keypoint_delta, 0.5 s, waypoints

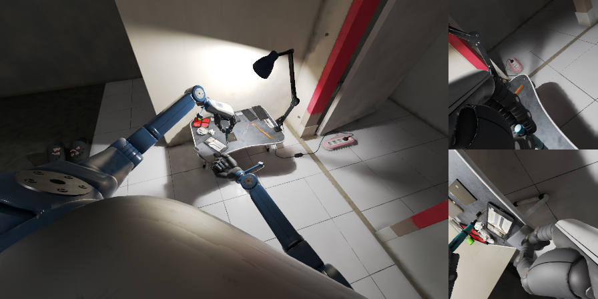R -44 752 624, -62 -38 69, -25 93 28, 0, tips 46 111 135, 41 156 173, 7 57 91, -14 54 83, -31 53 78. L 9 725 760, 10 99 -1, -98 10 -18, 2, tips 21 -57 176, 34 -79 178, 9 -81 178, -14 -61 79, -32 -60 72. Camera 1115, 0 76 65, 100 0 0

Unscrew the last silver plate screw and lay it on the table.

R500500500501500500501500500t500501500i500500500m500500500r500500500l500500500 L507500513499499493487500469t503487495i498509497m500506497r500500500l501500500
